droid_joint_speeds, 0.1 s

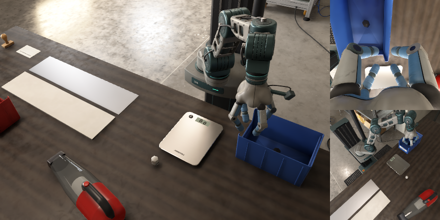R joints -39 -6 20 61 29 88 58, 531 390 176, 15 12 -98, 74 -67 3, 48, tips 0 -33 157, 34 0 158, 0 33 157, -34 0 157. Torso joints 590. Camera 1167 551 883, -55 -44 -71, -57 82 -6

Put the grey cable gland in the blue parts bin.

[0.50, -0.18, -0.02, 0.12, -0.08, -0.08, -0.36, 0.65, 0.000, -0.080, 0.000, 0.079, 0.000, -0.010, 0.000, 0.082, 0.000, -0.061, 0.000, -0.001, 0.000]
